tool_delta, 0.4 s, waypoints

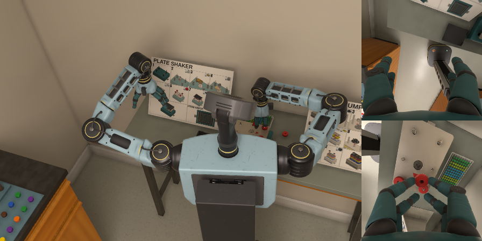R 170 1504 1276, 0 100 1, 4 -1 100, 22, tips 19 -19 131, 19 19 131, -19 12 129, -19 -12 129. L -288 1293 1255, 0 100 0, 99 0 -13, 112, tips 19 66 131, 19 -66 131, -19 -66 131, -19 66 131. Base. Camera 1638, -9 75 66, 99 12 0

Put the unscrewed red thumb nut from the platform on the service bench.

R428449506501499580485t500504498i500493498m500500500r500501500 L501500500500500500500 B500500500
